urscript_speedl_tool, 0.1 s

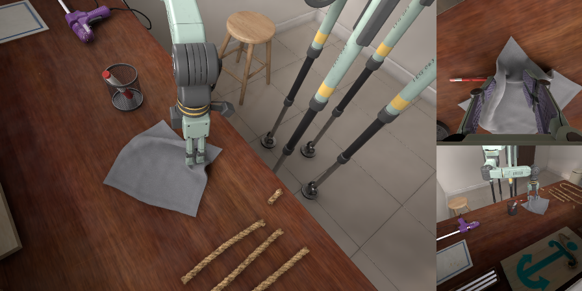R -10 534 333, 0 100 -4, 22 -4 -97, 54. Camera 1312, 8 84 54, 100 -10 0

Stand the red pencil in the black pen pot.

speedl(in_tool([0.005, 0.009, 0.006, 0.03, 0.00, 0.00]), a=5)
rq_move(128)
